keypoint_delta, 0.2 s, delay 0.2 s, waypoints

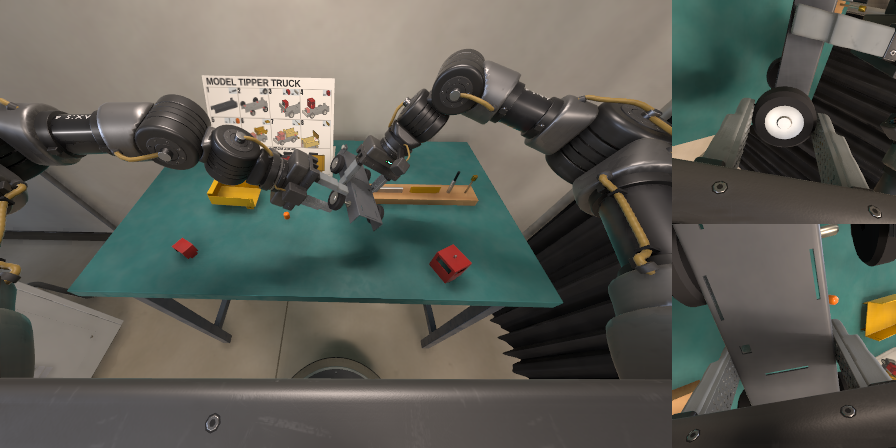R 51 386 419, -57 82 -7, -81 -57 -11, 70. L -4 344 339, 80 58 11, 58 -81 7, 49. Base. Head 0 52. Camera 532, 0 79 62, 100 0 0

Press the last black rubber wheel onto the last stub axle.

R499499499494494499510506500 L506505502495508498506492499 B500500500
